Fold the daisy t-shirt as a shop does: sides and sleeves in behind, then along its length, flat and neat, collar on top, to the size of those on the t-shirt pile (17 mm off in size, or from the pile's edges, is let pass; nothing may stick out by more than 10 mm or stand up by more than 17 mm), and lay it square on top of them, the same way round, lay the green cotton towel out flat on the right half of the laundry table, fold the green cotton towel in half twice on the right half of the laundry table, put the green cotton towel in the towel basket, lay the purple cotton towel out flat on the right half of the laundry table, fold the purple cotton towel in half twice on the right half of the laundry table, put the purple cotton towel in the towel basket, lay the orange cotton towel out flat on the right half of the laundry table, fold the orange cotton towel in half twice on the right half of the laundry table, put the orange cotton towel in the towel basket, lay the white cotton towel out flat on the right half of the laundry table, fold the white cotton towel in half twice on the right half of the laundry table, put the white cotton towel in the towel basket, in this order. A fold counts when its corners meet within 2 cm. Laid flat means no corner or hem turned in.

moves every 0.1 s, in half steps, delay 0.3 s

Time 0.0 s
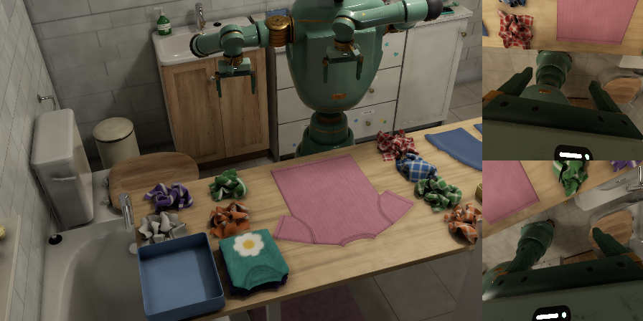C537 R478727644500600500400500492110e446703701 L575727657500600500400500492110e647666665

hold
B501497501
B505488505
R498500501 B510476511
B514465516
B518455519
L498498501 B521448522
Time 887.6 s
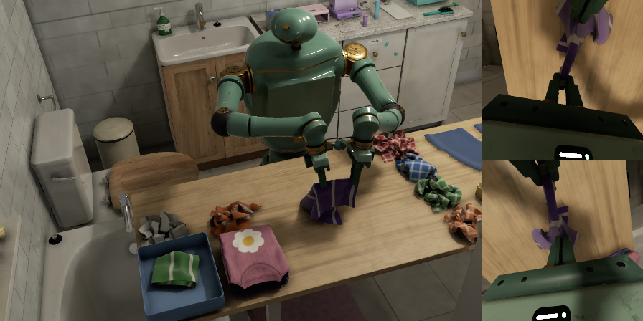C537 R547772564516597484507483402002e469722593 L573773566486597482491517598013e617751630

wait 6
R494492500501500496527 L501496502
R487484499502500493500 L502492501498500501500e498504501
R479474500502500491500 L503482503496500501500
R476468503503500487500 L504472505
R472464504502502485500 L507462504496500499500
R471468506502502485500 L509454504494500500500
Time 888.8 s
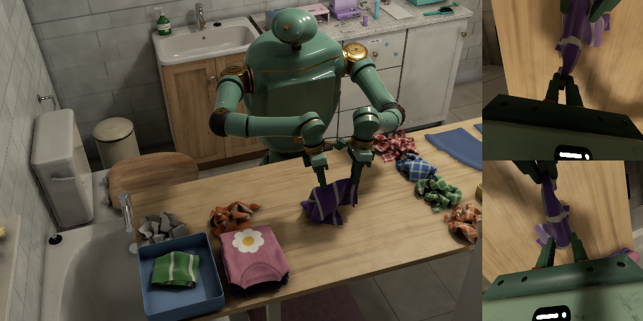C537 R546770564519597485507484402029e467722593 L573772566486597481491518598013e617752630

R475472507502502479500 L511442503490500501500
R476476511504504470500 L512428505484498500500
R477478513503506468500 L512418507484496500500e521464502
R477480515502506470500 L513410509484496502500e521456500
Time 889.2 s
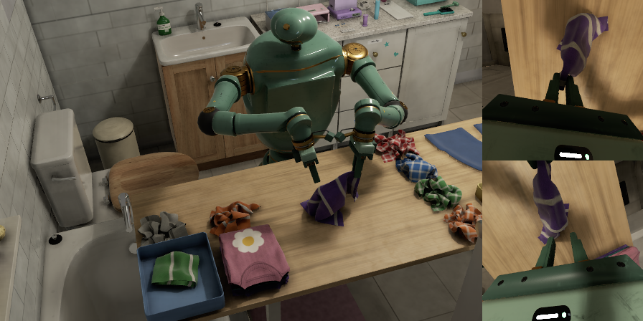C537 R540764564528595486504484401029e457722595 L574765567486596478491521597013e619748629

R482484516503504472500 L513408509486496502500e519448501
R484488517503504472500 L512408507485498500500e515448502
R487490514501504473500 L508408508485498500500
R489494513501504473500 L508406508484496502500
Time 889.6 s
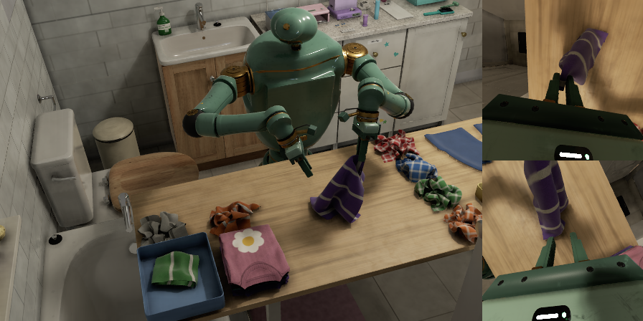C537 R535759567550585486496486401029e440728602 L577745568486592465488534593013e625737630

R494496514501504473500 L512406505482496501500
R499500517498504471500 L512406505481496499500e501450504
R501500518498502471500 L508404506479496498500e502444506
R505500519498502471500e468520528 L504406507479496498500e508438512
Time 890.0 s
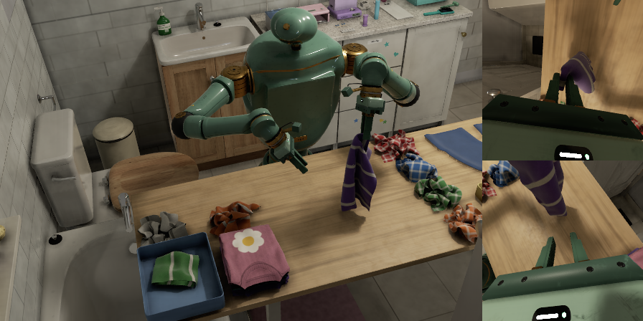C537 R533757570564575485491488401029e433732606 L579728569486589456486543589013e627727630

R510500520498504471500 L504404507479494498500e499438511
R512502520496504472500 L502404506479496500500e490448507
R516504518497502474500 L498408507481496499500
R517504518497502474500 L502410506481496499500
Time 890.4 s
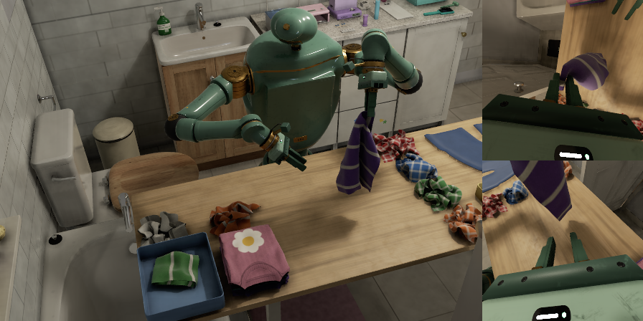C537 R533757573578561482486489402029e425737612 L581708570488581443484555582013e628715632

R517502516498502478500 L502426506483496499500
R511502511498502486500 L501446504487498499500
L501470502
R501500502499500498500
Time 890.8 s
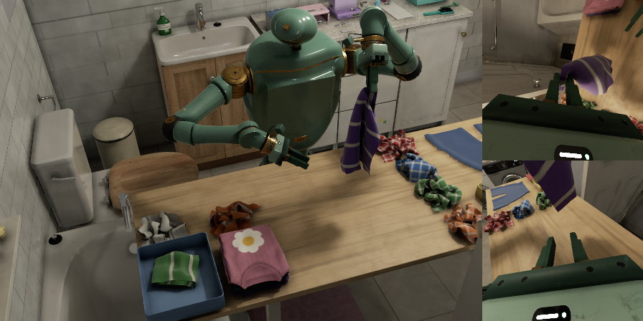C537 R536758577587544479482489402029e422742617 L581688571491573432482566573013e626704634

R501500502
hold
hold
hold
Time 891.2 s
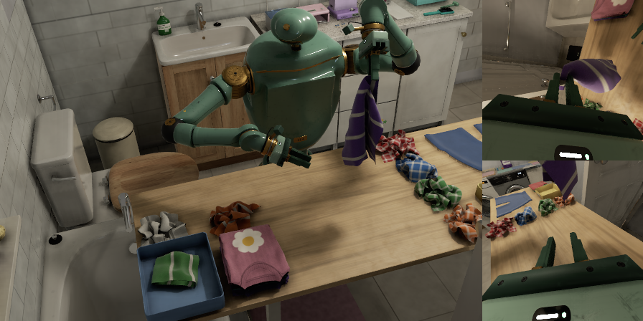C537 R538758578590538478480490403029e421744618 L582681572492569428482570569013e624700635

hold
hold
hold
hold
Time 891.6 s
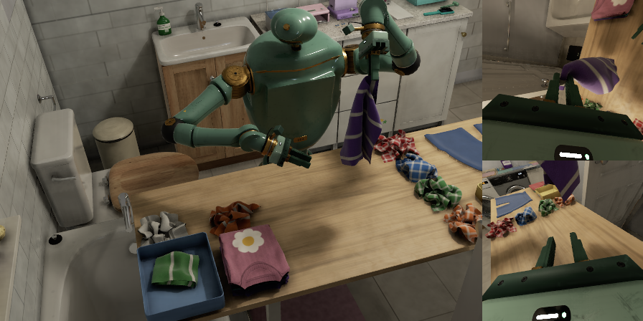C537 R538759578590538478480490403029e421744618 L582681572492569428482570569013e624700635

hold
hold
hold
hold
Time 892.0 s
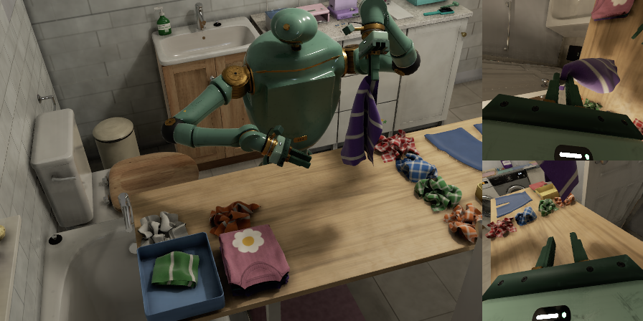C537 R538759578590538478480490403029e421744618 L582681572492569428482570569013e624700635

hold
hold
hold
hold
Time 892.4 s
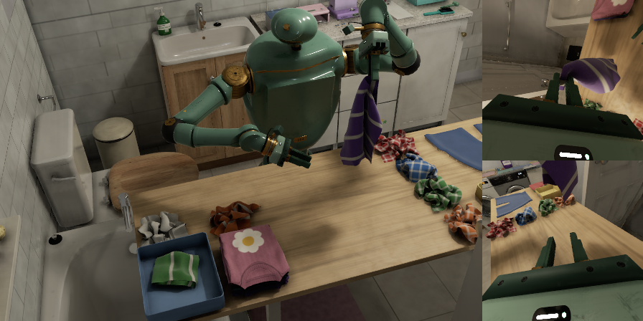C537 R538759578590538478480490403029e421744618 L582681572492569428482570569013e624700635

hold
hold
hold
hold
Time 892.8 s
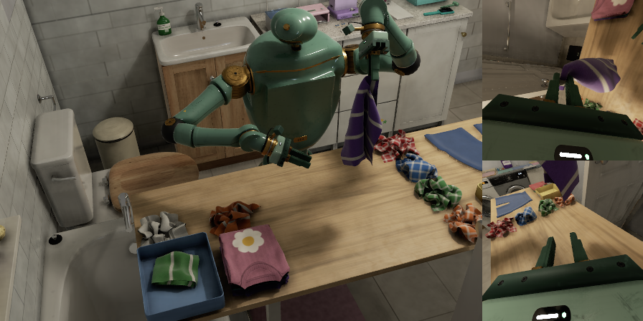C537 R538759578590538478480490403029e421744618 L582681572492569428482570569013e624700635

hold
hold
hold
hold
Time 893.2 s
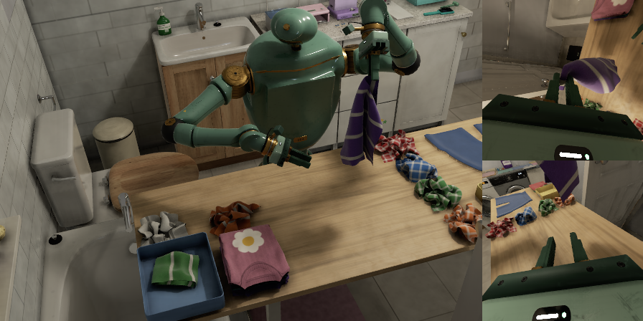C537 R538759578590538478480490403029e421744618 L582681572492569428482570569013e624700635

hold
hold
hold
hold
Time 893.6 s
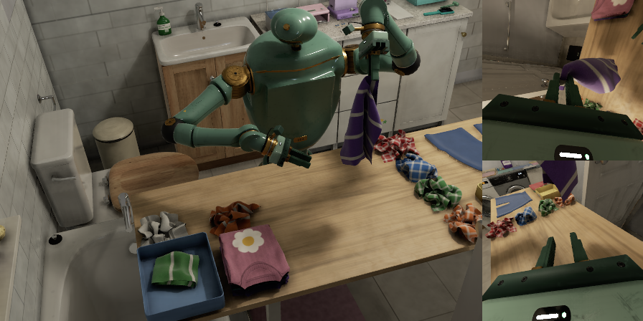C537 R538759578590538478480490403029e421744618 L582681572492569428482570569013e624700635

hold
hold
hold
hold
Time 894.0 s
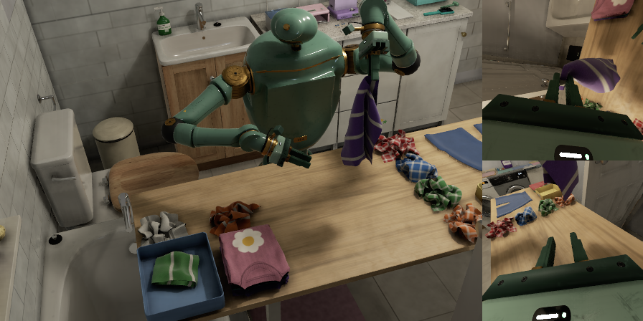C537 R538759578590538478480490403029e421744618 L582681572492569428482570569013e624700635

hold
hold
hold
hold
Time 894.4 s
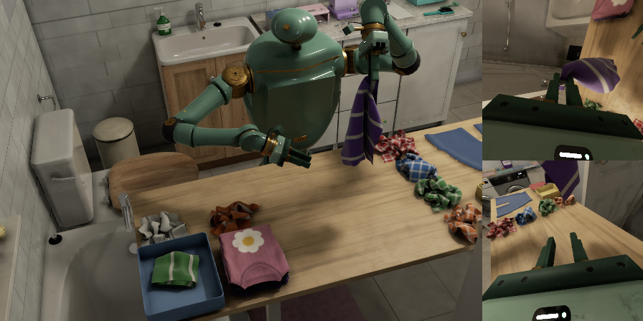C537 R538759578590538478480490403029e421744618 L582681572492569428482570569013e624700635

hold
hold
hold
hold
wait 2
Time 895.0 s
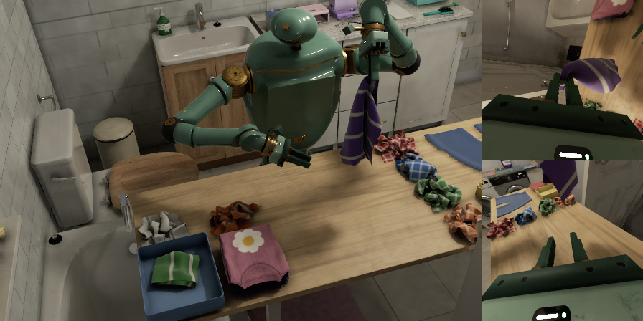C537 R538759578590538478480490403029e421744618 L582681572492569428482570569013e624700635

hold
hold
hold
R502496499501502496503 L497498505500494500500
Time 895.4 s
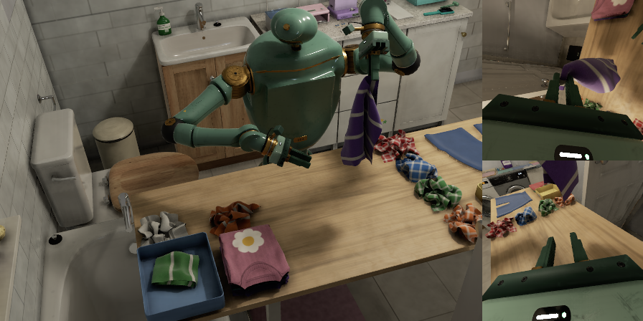C537 R538759578590538478480490403029e421744618 L582681572492569428482570569013e624700635

R504492499500504494500 L494496508500490500500
R504490501500506492495 L489494511499486498500
R506490500501508489500 L487494512500482500500
R506490500501508487500 L485494514500478500500
R508488500501508487500 L485494514500478500500
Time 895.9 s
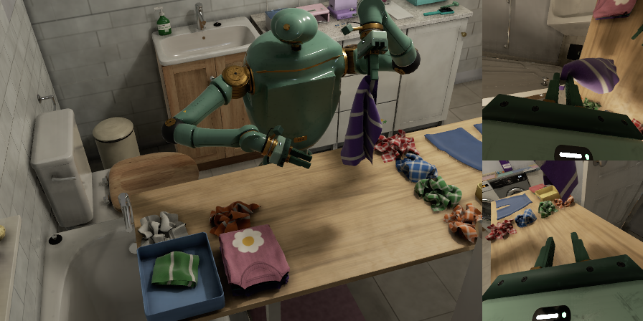C537 R538758578590536477479491403032e421744618 L581681572495569428479570568013e624699635

R508486500501508487500 L486494516500480500500
R508486500501508487500 L485494514500480500500
R511488501501508487500 L485496514500480500500
R508488500500508485500 L487496514500480500500
